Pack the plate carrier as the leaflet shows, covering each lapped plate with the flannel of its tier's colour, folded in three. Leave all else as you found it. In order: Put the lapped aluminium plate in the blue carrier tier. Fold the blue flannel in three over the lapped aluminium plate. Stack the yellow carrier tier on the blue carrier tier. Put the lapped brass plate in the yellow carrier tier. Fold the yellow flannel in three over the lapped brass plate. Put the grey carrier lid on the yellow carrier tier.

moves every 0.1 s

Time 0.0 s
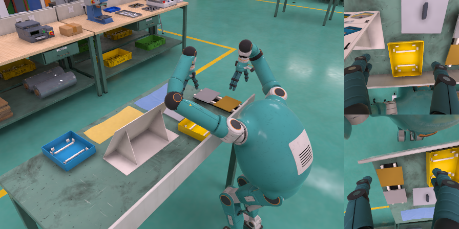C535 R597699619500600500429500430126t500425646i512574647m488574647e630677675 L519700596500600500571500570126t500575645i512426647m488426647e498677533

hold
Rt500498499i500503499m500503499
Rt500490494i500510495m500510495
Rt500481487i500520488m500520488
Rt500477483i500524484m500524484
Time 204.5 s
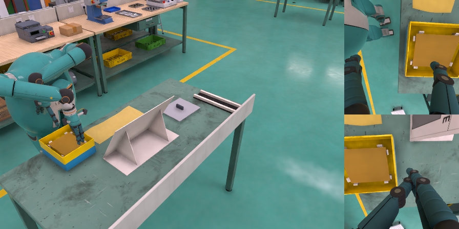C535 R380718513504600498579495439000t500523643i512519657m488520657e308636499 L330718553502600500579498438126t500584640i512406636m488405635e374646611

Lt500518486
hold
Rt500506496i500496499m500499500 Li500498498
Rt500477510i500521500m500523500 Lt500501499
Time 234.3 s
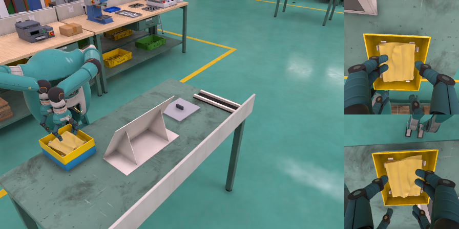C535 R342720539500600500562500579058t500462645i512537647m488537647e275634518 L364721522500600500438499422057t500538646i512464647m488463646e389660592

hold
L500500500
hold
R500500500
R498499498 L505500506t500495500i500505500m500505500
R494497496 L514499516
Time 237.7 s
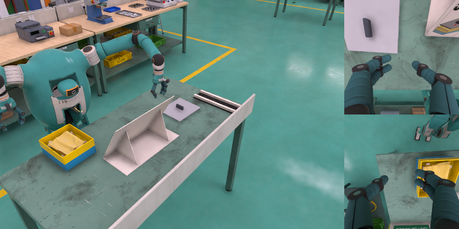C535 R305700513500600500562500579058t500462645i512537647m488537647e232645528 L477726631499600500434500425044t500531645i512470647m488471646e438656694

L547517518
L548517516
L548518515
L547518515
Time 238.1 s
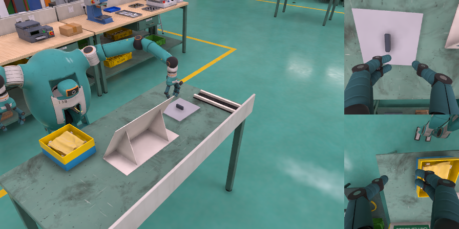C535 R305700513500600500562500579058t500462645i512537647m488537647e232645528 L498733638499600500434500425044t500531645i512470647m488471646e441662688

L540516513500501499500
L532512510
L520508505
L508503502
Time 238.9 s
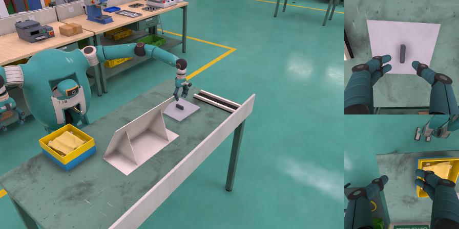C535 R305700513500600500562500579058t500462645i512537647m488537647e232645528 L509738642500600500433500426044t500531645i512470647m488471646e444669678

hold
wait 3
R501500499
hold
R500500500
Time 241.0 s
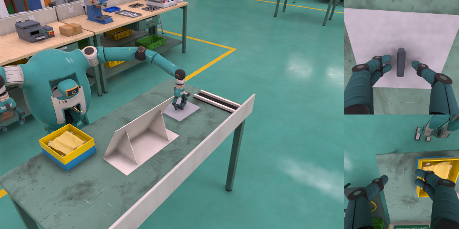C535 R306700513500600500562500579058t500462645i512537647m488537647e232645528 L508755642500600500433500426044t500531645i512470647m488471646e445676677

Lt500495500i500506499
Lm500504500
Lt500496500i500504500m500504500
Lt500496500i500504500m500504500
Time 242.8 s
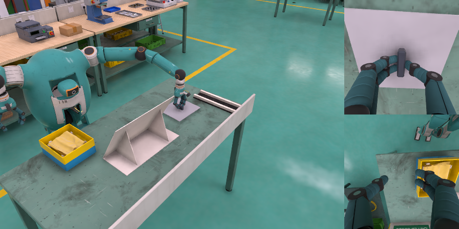C535 R306700513500600500562500579058t500462645i512537647m488537647e232645528 L508755642500600500433500426010t500512644i512486646m488486646e445676677

Lm500522490
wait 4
L500499500
hold
hold
L500495500
L499491500
L499488501
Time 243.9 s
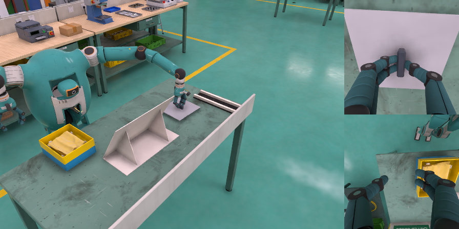C535 R306700513500600500562500579058t500462645i512537647m488537647e232645528 L508753642500600500433500426010t500512644i512486646m488486646e445675678

L498485502
L495474504
L493464506
L490458508500499500500
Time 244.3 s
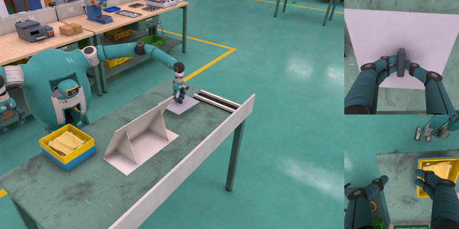C535 R306699513500600500562500579058t500462645i512537647m488537647e232645528 L506742644500600500433500426010t500512644i512486646m488486646e444669683

L488456509
L488454510
L487455509
L489461507
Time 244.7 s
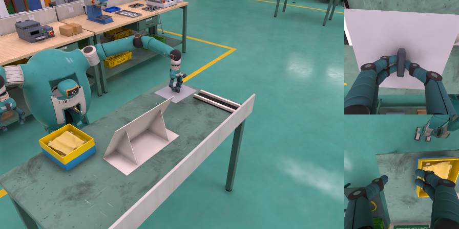C535 R306700513500600500562500579058t500462645i512537647m488537647e232645528 L500723648500600500434500425010t500512644i512486646m488486646e440660692

L492469505
L496482502
L499492501
hold
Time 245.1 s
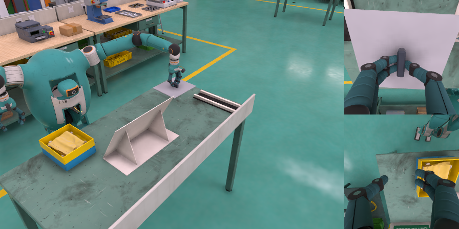C535 R306700513500600500562500579058t500462645i512537647m488537647e232645528 L499717649500600500434500425010t500512644i512486646m488486646e439657694

hold
hold
L483498498500504500500
L466498497500508499500
L454496496500511499500
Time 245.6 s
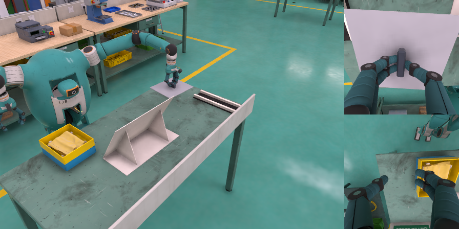C535 R306700513500600500561500579058t500462645i512537647m488537647e232645528 L492717649500600500429500429010t500512644i512486646m488486646e436656699

L449496496500512500500
L446496494500512500500
L446496493500512500500
L446495490500513500500
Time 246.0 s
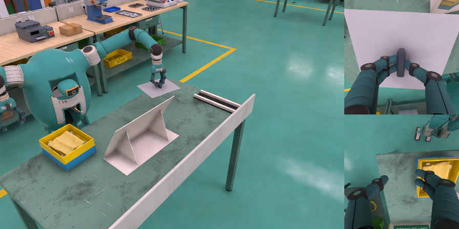C535 R306700513500600500562500579058t500462645i512537647m488537647e232645528 L470716646502600500418501443010t500512644i512486646m488486646e430653710

L446495487500513500500
L449496482500513500500
L451498478500513500500
L452498473500513501500
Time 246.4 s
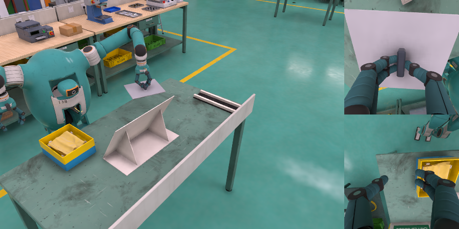C535 R306700513500600500562500579058t500462645i512537647m488537647e232645528 L448714639503600500408503460010t500512644i512486646m488486646e428652712

L453497469500513501500e511496479
L457497465500513501500
L460497462499513500500
L463499460500512500500
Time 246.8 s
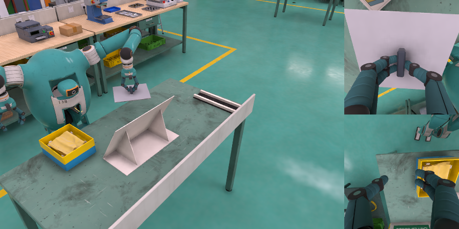C535 R306700513500600500562500579058t500462645i512537647m488537647e232645528 L429714625503600499402502478010t500512644i512486646m488486646e435651699

L465500459500512501500
L466500458500512501500e513497447
L467499458499511500500e508495446
L466498458499511500500e504496445
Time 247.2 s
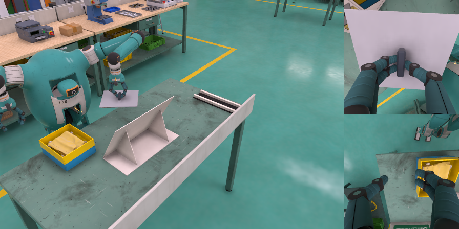C535 R306699513500600499562500579058t500462645i512537647m488537647e232645528 L414714607502600499400502496010t500512644i512486646m488486646e440650677

L464498458500512501500e501499442
L464497458500512500500e496498442
L465499457499512500500t500475486i500523490e492499443
L466499457499512500500e487500445
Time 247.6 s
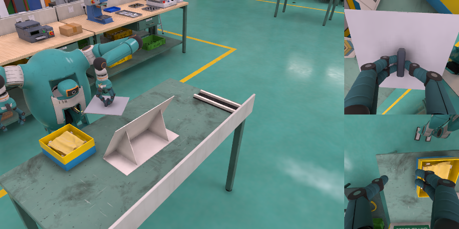C535 R306700513500600500562500579058t500462645i512537647m488537647e232645528 L399714589502600499401502513010t500512644i512486646m488486646e439649651

L467499456499512500500e483501447
L466500456499512500500e479502449
L466502457500512500500e477504451
L465501457500512500500e473503453
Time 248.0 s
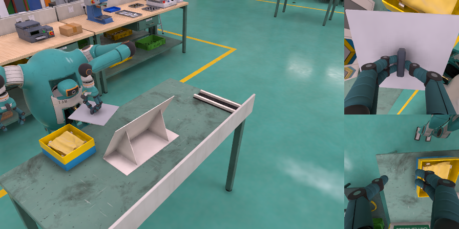C535 R306700513500600500562500579058t500462645i512537647m488537647e232645528 L384715570502600499405502531010t500513644i512486646m488486646e430650628

L464499457499512500500e470503456
L465498458499512500500e467503460
L466499458499511500500e464504462
L466499457499512501500e461506463
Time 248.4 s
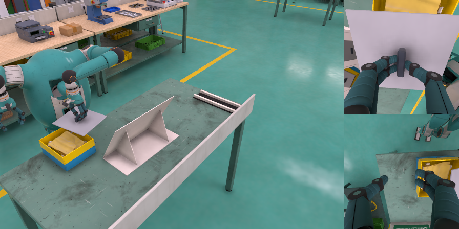C535 R306699513500600499562500579058t500462645i512537647m488537647e232645528 L369715551502600499412502547010t500513644i512486646m488486646e416652610

L466500456499512501500e458507466
L469503460499511500500
L474507467499509500500
L484515480499506500500
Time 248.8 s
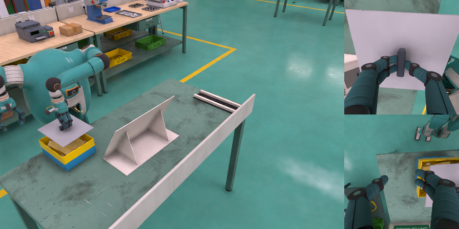C535 R305700513500600500562500579058t500462645i512537647m488537647e232645528 L356717534501600499420501560010t500513644i512486646m488486646e398656597

L494519492
L501513499
hold
L501498500
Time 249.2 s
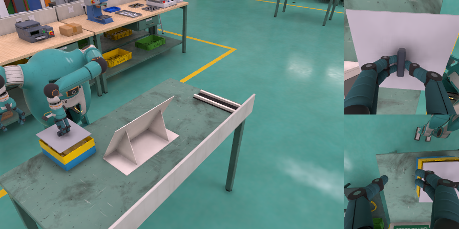C535 R306700513500600500562500579058t500462645i512537647m488537647e232645528 L354722532501600498422502562010t500513644i512486646m488486646e396660595

hold
hold
Li500523488
hold
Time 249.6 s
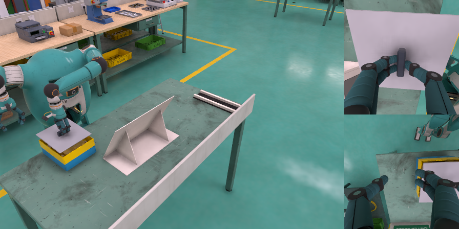C535 R306700513500600500562500579058t500462645i512537647m488537647e232645528 L354722532501600498422502562010t500513644i512486646m488486646e396660595

hold
R500496500 L501498501496500500500
R500494500 L503498502493499500500
R501498500 L503503502493499500500
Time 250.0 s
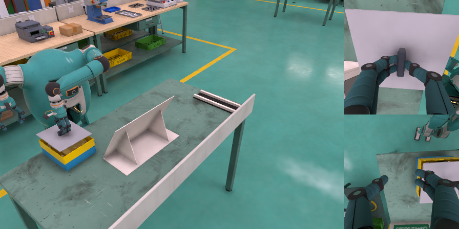C535 R306698513500600500562500579058t500462645i512537647m488537647e232645528 L355722533501600491421506561010t500513644i512486646m488486646e399659597

R500505500 L502508502495500500500
L501510501
R500502500 L501508500
R500500500 L499507501
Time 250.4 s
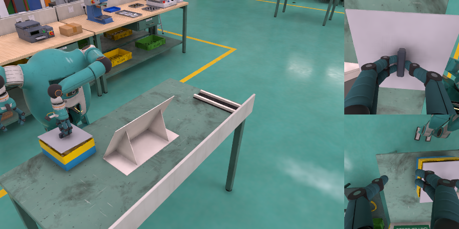C535 R306700513500600500562500579058t500462645i512537647m488537647e232645528 L356727533501599488421508561010t500513644i512486646m488486646e402660598

L499505501
L496503503
L494500504
L496500503501500501500
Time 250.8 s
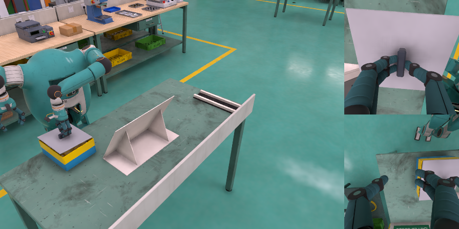C535 R306700513500600500562500579058t500462645i512537647m488537647e232645528 L354728534501599488421508561010t500513644i512486646m488486646e402661598

L500501501501500502500
L501502500502500503500
L502501501
L504500504
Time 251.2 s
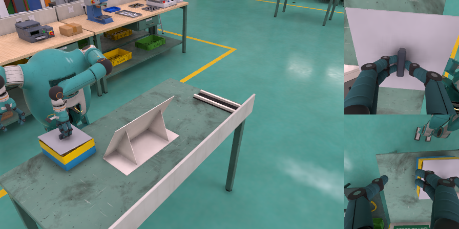C535 R306700513500600500562500579058t500462645i512537647m488537647e232645528 L355729534498599490421504562010t500512644i512486646m488486646e402663598

L505500507501499500500
L503501505502499499500
L501503502503500497500
L500504501504501497500
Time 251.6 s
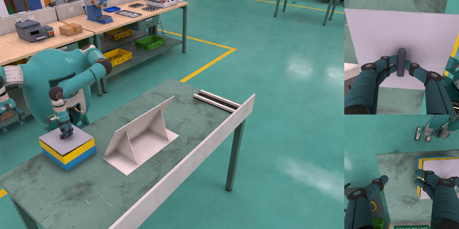C535 R305700513500600500562500579058t500462645i512537647m488537647e232645528 L355730535500600493421504561010t500512644i512486646m488486646e402663598

L501503501503500498500
L501501501502500499500
L501500502501500499500
hold
hold
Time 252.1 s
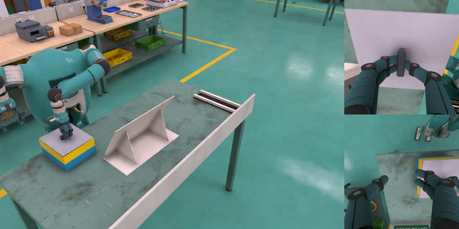C535 R305700513500600500562500579058t500462645i512537647m488537647e232645528 L355731534501600495421504561010t500512644i512486646m488486646e400663596

L502501502t500487494i500512495m500512496
Lt500501500i500501500m500501500
Lt500501500i500499500m500499500
Lt500502500i500498500m500497500
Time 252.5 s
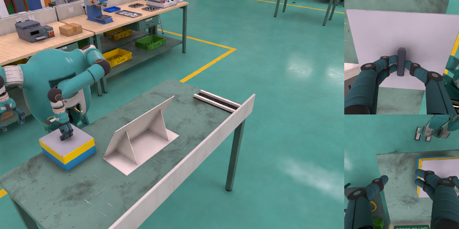C535 R305700513500600500562500579058t500462645i512537647m488537647e232645528 L355731534501600495421504561013t500515645i512484647m488484647e400663596

Lt500503500i500497500m500497500
Lt500509500i500492500m500492500
Lt500518501i500484500m500484500
Lt500521501i500481500m500481500
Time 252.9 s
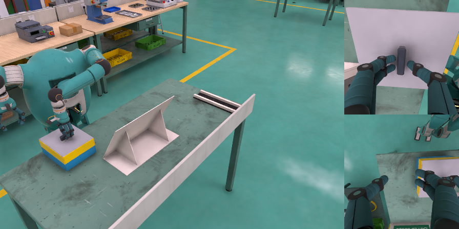C535 R306700513500600500562500579058t500462645i512537647m488537647e232645528 L356731535501600495421504561030t500524645i512477647m488476647e400663597

hold
hold
hold
hold
hold
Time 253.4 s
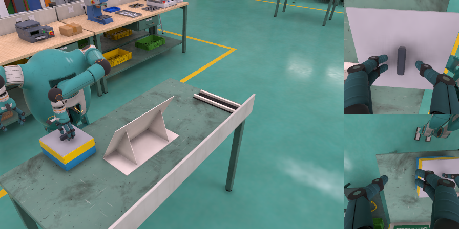C535 R306700513500600500562500579058t500462645i512537647m488537647e232645528 L356731535501600495421504561059t500539646i512463647m488462647e400663597

hold
L499489500
L499478501
L502467506
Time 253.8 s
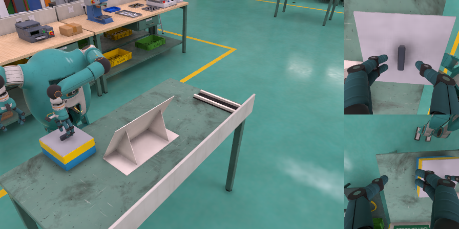C535 R306700513500600500562500579058t500462645i512537647m488537647e232645528 L356725535501600495421504561059t500539646i512463647m488462647e400661597

L505461513501500500500
L507460520502500500500
L508465525503500501500
L509469527
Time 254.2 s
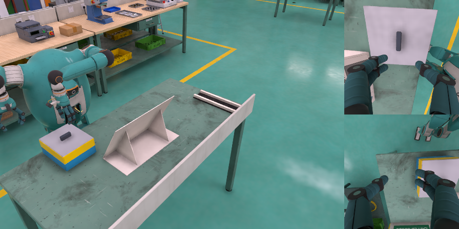C535 R306700513500600500562500579058t500462645i512537647m488537647e232645528 L359709544500600498421502561060t500539646i512463647m488462647e405652602

L509472525502500501500
L507478520502500500500
L504484514502500500500
L502491508
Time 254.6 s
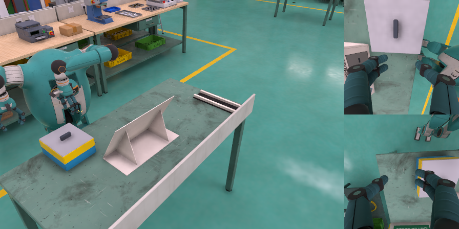C535 R306700513500600500562500579058t500462645i512537647m488537647e232645528 L361700552500600499421501561060t500539646i512463647m488462647e411646608

L501497503
hold
hold
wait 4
L501501499
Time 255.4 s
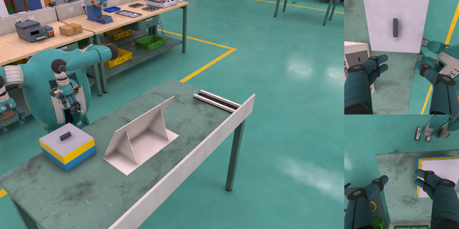C535 R306700513500600500562500579058t500462645i512537647m488537647e232645528 L361700553500600500421500561060t500539646i512463647m488462647e411646609

hold
L500500500
hold
hold
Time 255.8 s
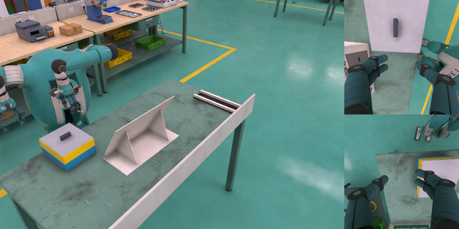C535 R306700513500600500562500579058t500462645i512537647m488537647e232645528 L362700552500600500421500561060t500539646i512463647m488462647e411646609

hold
hold
hold
hold
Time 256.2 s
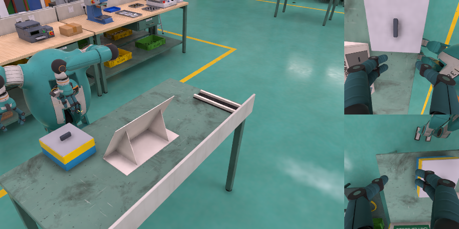C535 R306700513500600500562500579058t500462645i512537647m488537647e232645528 L362700552500600500421500561060t500539646i512463647m488462647e411646609

hold
hold
hold
hold
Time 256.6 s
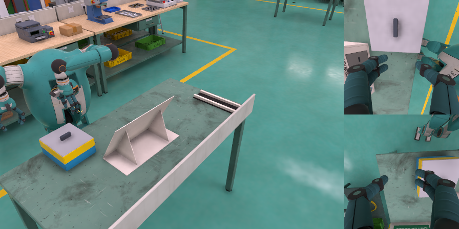C535 R306700513500600500562500579058t500462645i512537647m488537647e232645528 L362700552500600500421500561060t500539646i512463647m488462647e411646609

done
